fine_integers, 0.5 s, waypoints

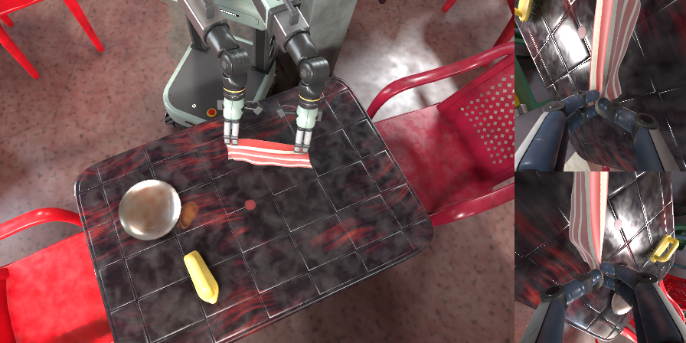R 541 351 866, 48 13 -87, 84 23 50, 0, tips 0 -7 142, 12 8 144, -12 8 145. L 487 549 867, 48 13 -87, -84 -23 -49, 0, tips 0 5 142, 12 -8 145, -12 -7 145. Camera 939 591 1860, -31 -13 -94, -38 92 0
54094,35144,86615,16741,21983,5851,0,0,-684,14222,1152,766,14422,-1151,809,14492,48692,54924,86693,-21477,16358,-4370,0,0,518,14215,1152,-841,14506,-1152,-699,14474

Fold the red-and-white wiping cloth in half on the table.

54090,35134,86606,16740,21982,5849,0,0,619,13536,1151,-291,13932,-1152,-458,13895,48681,54883,86672,-21476,16353,-4369,27,0,-793,13501,1152,368,13976,-1151,468,13946
